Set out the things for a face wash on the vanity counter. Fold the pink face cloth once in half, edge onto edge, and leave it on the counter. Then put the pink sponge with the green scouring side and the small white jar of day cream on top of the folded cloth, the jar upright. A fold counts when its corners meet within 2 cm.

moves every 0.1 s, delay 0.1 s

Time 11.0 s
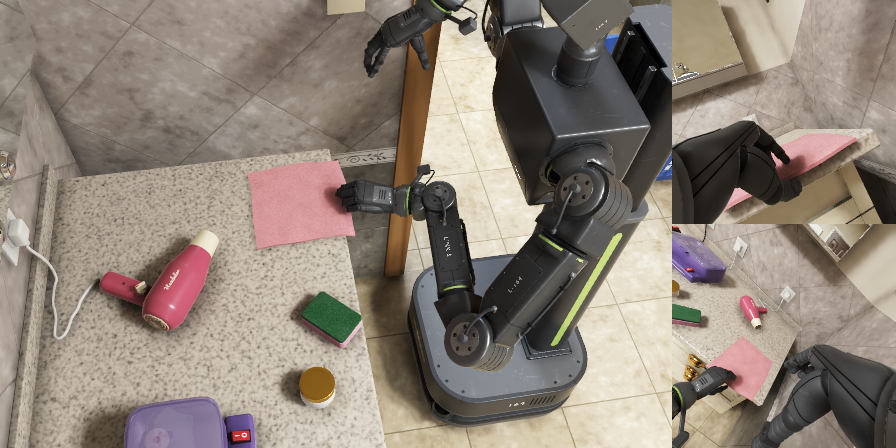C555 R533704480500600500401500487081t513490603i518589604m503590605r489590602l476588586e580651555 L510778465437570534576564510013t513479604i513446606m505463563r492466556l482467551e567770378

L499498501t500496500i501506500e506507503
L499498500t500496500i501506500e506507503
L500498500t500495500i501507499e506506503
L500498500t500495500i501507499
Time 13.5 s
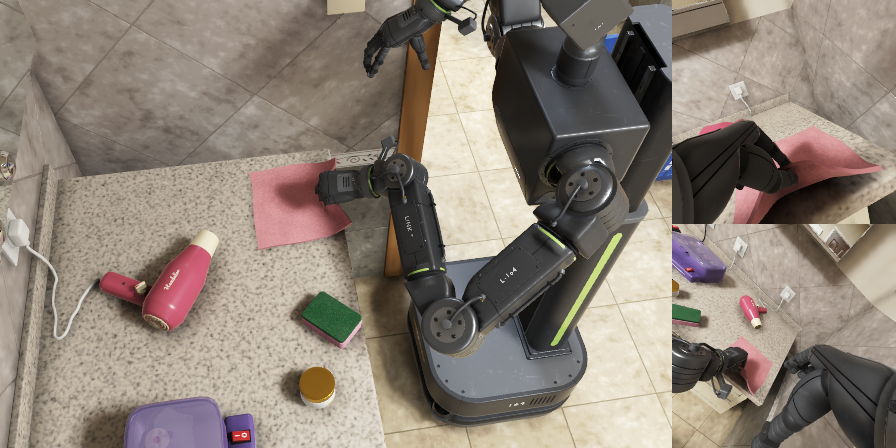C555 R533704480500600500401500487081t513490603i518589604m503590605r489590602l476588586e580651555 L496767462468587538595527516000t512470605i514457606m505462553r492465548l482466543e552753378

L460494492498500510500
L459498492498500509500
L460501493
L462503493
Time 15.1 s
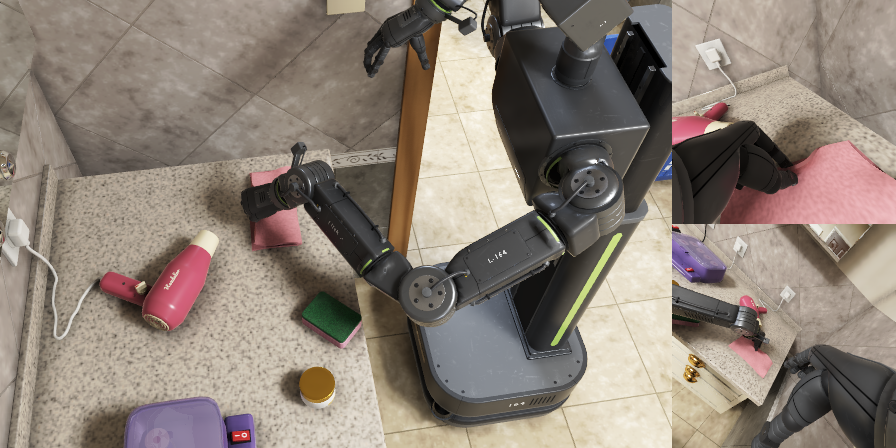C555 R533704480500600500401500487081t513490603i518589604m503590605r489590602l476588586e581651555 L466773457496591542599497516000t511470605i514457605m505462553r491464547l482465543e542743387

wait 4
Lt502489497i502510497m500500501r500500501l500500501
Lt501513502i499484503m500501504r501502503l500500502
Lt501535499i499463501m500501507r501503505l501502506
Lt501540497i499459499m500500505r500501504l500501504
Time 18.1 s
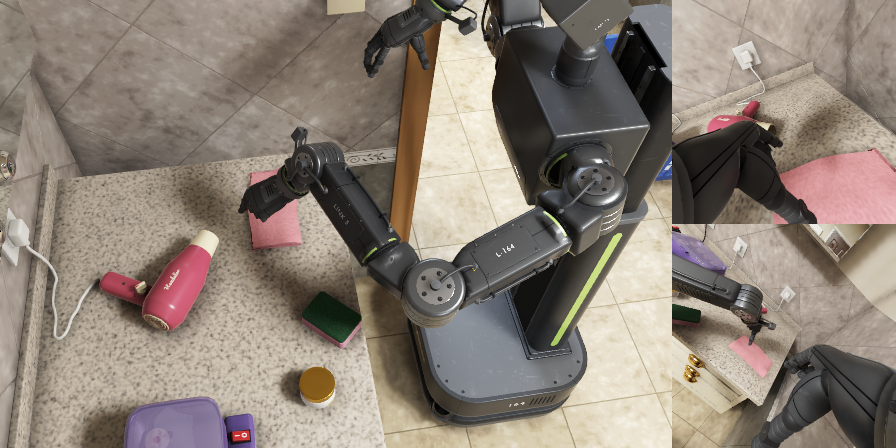C555 R533704480500600500401500487081t513490603i518589604m503590605r489590602l476588586e581651555 L472759443493595531593495537060t513511603i513414605m505463562r492467555l482468550e543727378

L527498457489480494500e511441481
L527498456489480493500e512436487
L527498455489480493500e514437492
L527498455489480493500e514441499
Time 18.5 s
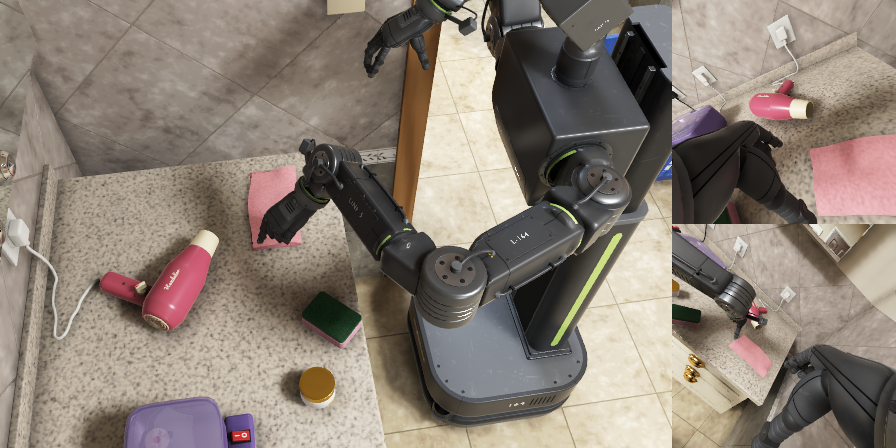C555 R533704480500600500401500487081t513490603i518589604m503590605r489590602l476588586e581651555 L480758430493598519583495556060t513511603i513414605m505463562r492467555l482468550e546712372

L526499458489480493500e512445506
L523499462489480493500e509450514
L523500462490483495500e512455512
L525501458492487496500e518461504
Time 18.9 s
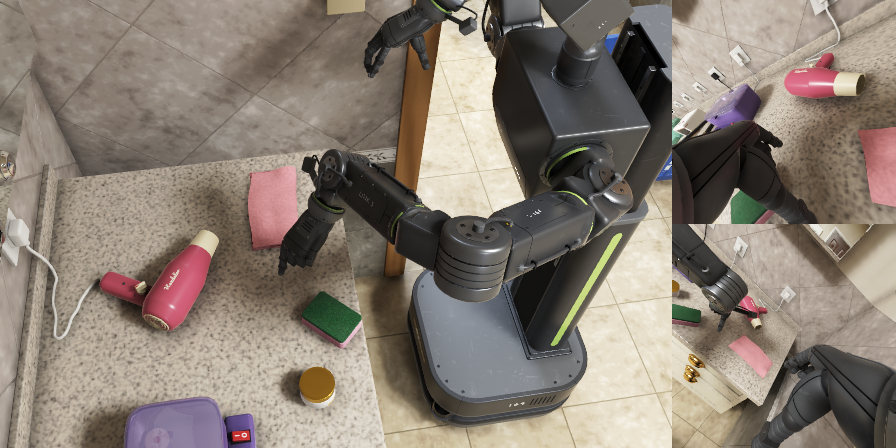C555 R533704480500600500401500487081t513490603i518589604m503590605r489590602l476588586e580651555 L489759414498600504566498575060t513511603i513414605m505463562r492467555l482468550e551689374

L528503454495492497500e524468494
L529505452e528481482
L526506458e527493476
L521505467e523501477
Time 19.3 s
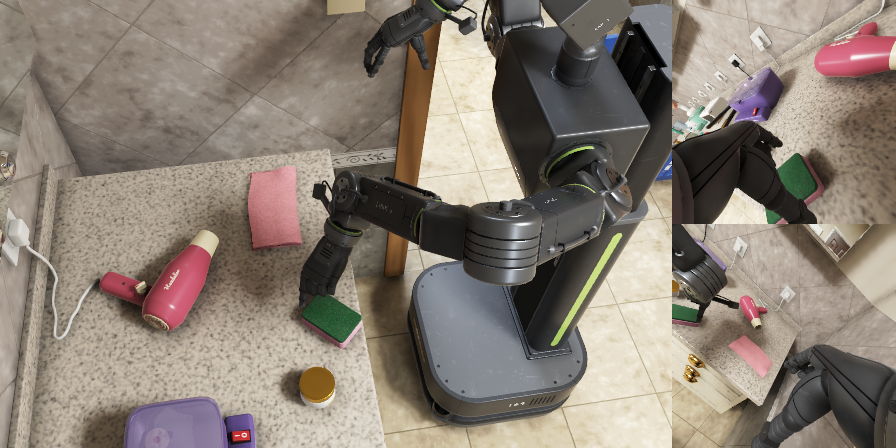C555 R533704480500600500401500487081t513490603i518589604m503590605r489590602l476588586e580651555 L497760400500600500560500580060t513511603i513414605m505463562r492467555l482468550e558681371

L514503479e514502486
hold
hold
hold
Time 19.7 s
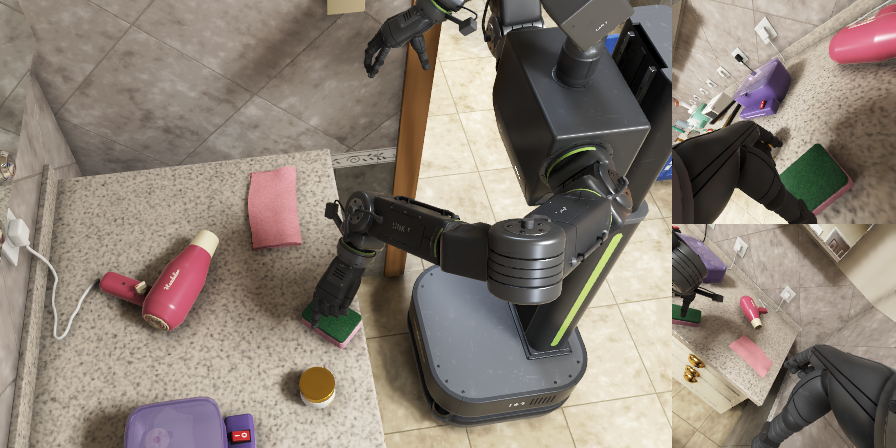C555 R533704480500600500401500487081t513490603i518589604m503590605r489590602l476588586e580651555 L502761392500600500560500580060t513511603i513414605m505463562r492467555l482468550e565681365

hold
L501500500
hold
Li500497499
Li501497499m500500507r500500503
Li502497499m499495523r499500516l501503507
Li504498499m498468539r497483540l499495528
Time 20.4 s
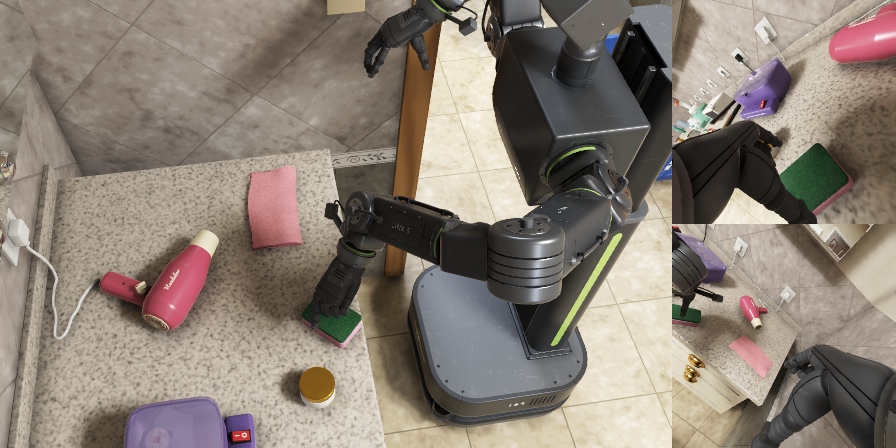C555 R533704480500600500401500487081t513490603i518589604m503590605r489590602l476588586e580651555 L502761392500600500560500580060t513511603i513413605m505464564r492467556l482468550e564682365

Lm498449534r496460543l496470540
Lm499454517r499449528l493446527
Lm501478502r500460507l494451507
Lm501492499r501481499l499476496
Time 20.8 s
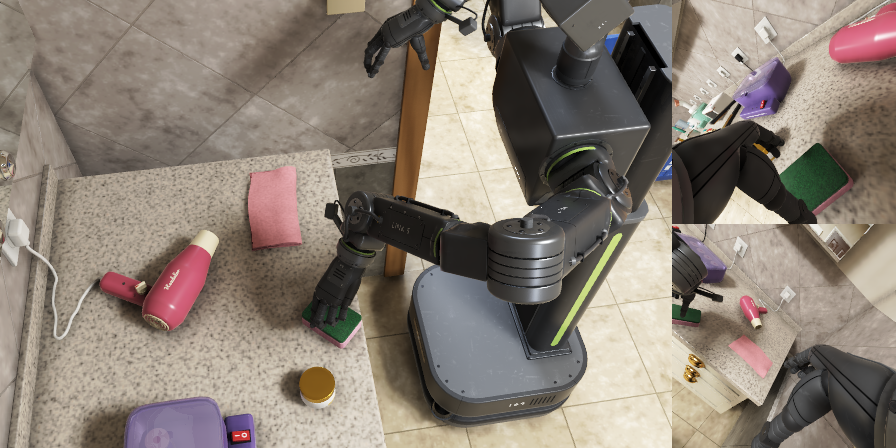C555 R533704480500600500401500487081t513490603i518589604m503590605r489590602l476588586e580651555 L502761392500600500560500580081t513511603i517415605m503415606r489424604l477429592e564682365

Lr500491498l500490495
hold
hold
hold
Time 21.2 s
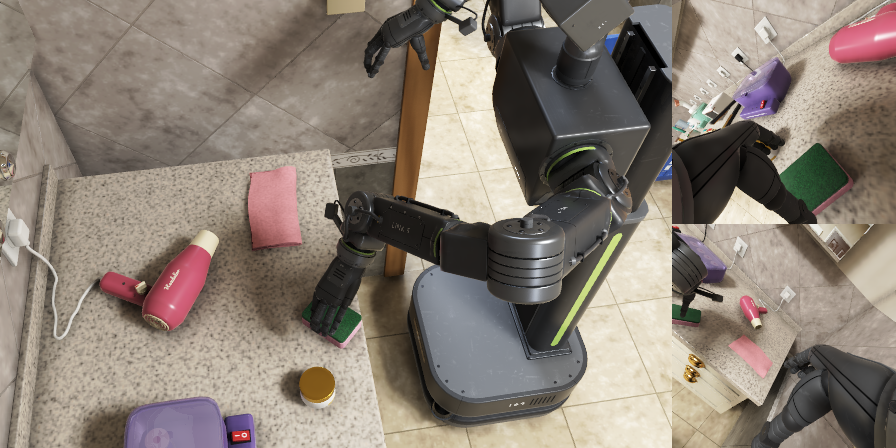C555 R533704480500600500401500487081t513490603i518589604m503590605r489590602l476588586e580651555 L502761392500600500560500580081t513511603i517415605m504411605r489410602l477413586e564682365

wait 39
L501508501t500496501i500499499m500502500r500502500l500501501
L501517501t500493502r500504500l500502501
L501525501t500489503i500502501m500503501
L501527500t500499500i501498499m500502500
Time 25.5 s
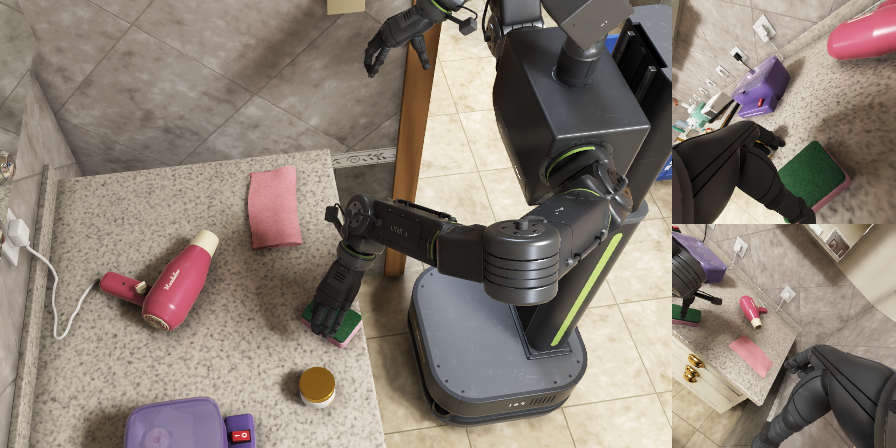C555 R533704480500600500401500487081t513490603i518589604m503590605r489590602l476588586e580651555 L502766392500600500560500580077t513505605i517417606m504413605r489414602l477415587e562684365

L501525501
L501520501t500504499
L501512501i500499500
hold
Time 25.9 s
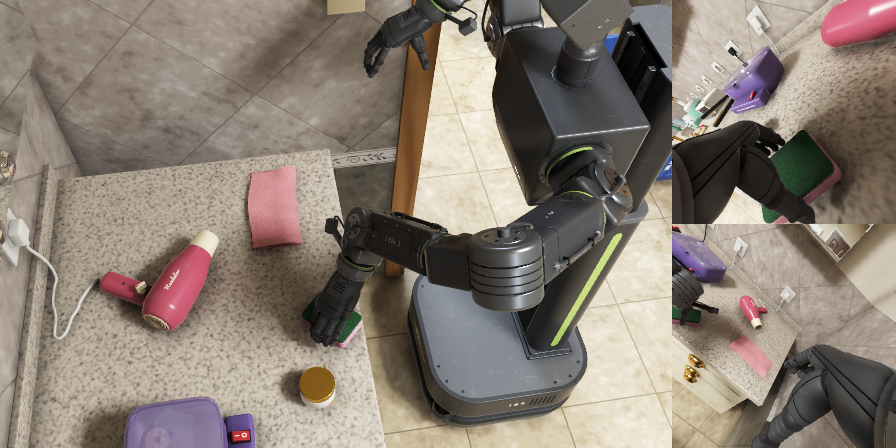C555 R533704480500600500401500487081t513490603i518589604m503590605r489590602l476588586e580651555 L502774393501600500560500580080t513507604i518414605m504414605r489414602l477415587e559688365

L501501500
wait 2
Lt500494500i500505500m500506500r500506500l500501501
Lt500489500i500511500m500512500r500512500l500505503
Lt500489500i500511500m500513501r500512500l500507503
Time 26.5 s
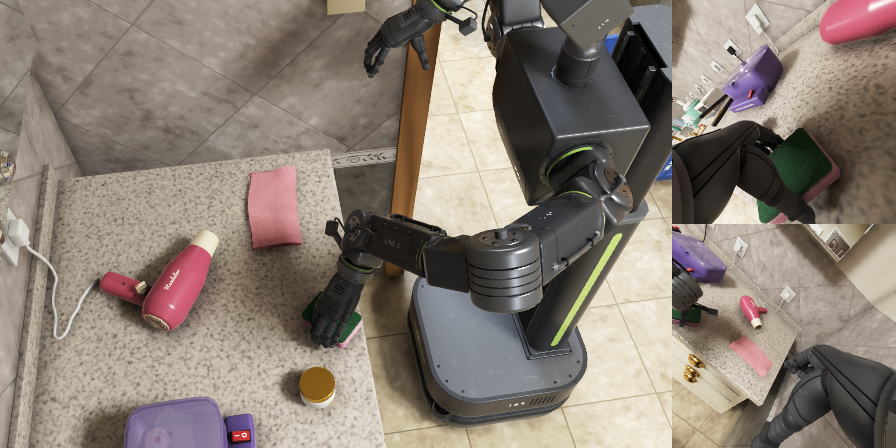C555 R533704480500600500401500487081t513490603i518589604m503590605r489590602l476588586e580651555 L502774392500600500560500580077t513505605i518416606m504416605r489416602l477415587e559688365

Lt500495500i500503500m500501500r500505500l500507503
Lt500493500i500502500m500502500r500505500l500508502
Lt500486500i500506500m500504499r500505500l500507501
Lt500480499i500510500m500507500
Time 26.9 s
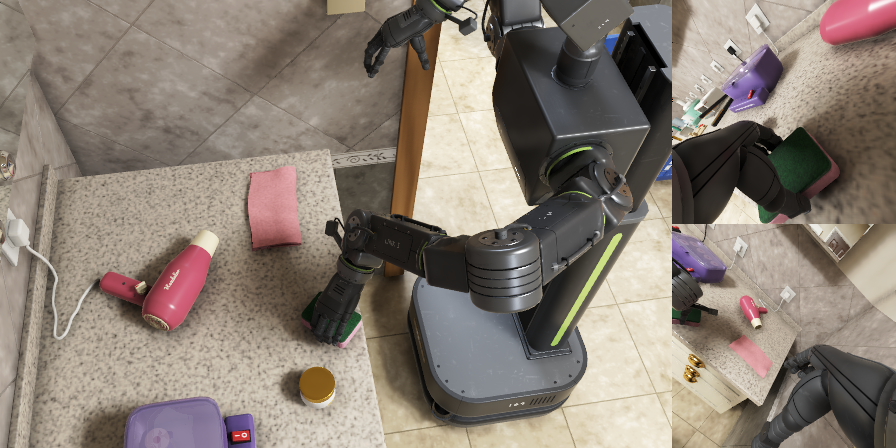C555 R533704480500600500401500487081t513490603i518589604m503590605r489590602l476588586e580651555 L502774392500600500560500580061t513497605i518424606m504424605r489426602l477424591e559688365

Lt500482499i500510500m500507500r500504500l500502500
Lt500483497i500510499m500507499r500506500l500504500
Lt500488498m500507499r500508500l500506500
Lt500492498m500507499r500509500l500507500
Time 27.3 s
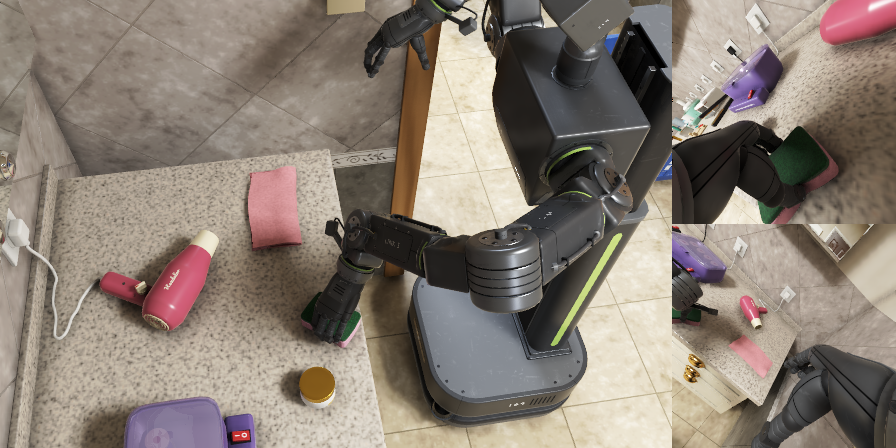C555 R533704480500600500401500487081t513490603i518589604m503590605r489590602l476588586e580651555 L502774392500600500560500580041t514485604i518432605m504431605r489430602l477431591e559688365

Lt499496499i500505500r500508500l500506500
Lt499497500i500503500m500504500
Lt499497500
Lt499497500i500502500m500502500
